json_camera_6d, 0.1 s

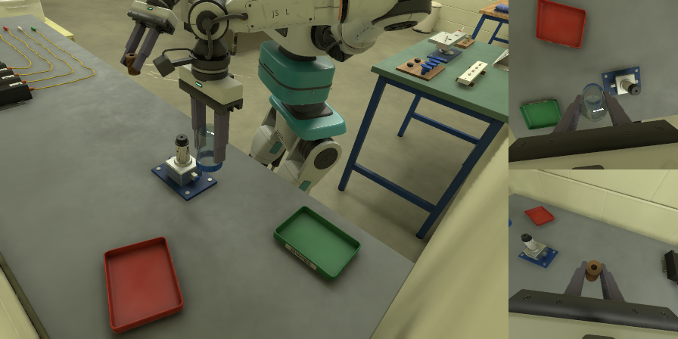R -336 -291 866, -40 91 -6, -88 -37 30, 32. L -93 -42 662, -9 76 64, -70 -50 50, 53. Base. Camera 1417, 10 -76 -64
{"right": {"position": [-0.336, -0.291, 0.866], "rotation": [-0.254, -0.173, -0.952, -0.880, -0.367, 0.301], "gripper": 0.032}, "left": {"position": [-0.093, -0.042, 0.662], "rotation": [-0.706, 0.402, -0.583, -0.703, -0.503, 0.503], "gripper": 0.053}, "base": [0.000, 0.000, 0.000]}

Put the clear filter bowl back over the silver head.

{"right": {"position": [-0.336, -0.291, 0.866], "rotation": [-0.254, -0.174, -0.952, -0.881, -0.366, 0.301], "gripper": 0.028}, "left": {"position": [-0.113, -0.066, 0.672], "rotation": [-0.334, 0.583, -0.741, -0.938, -0.287, 0.196], "gripper": 0.042}, "base": [0.000, 0.000, 0.000]}
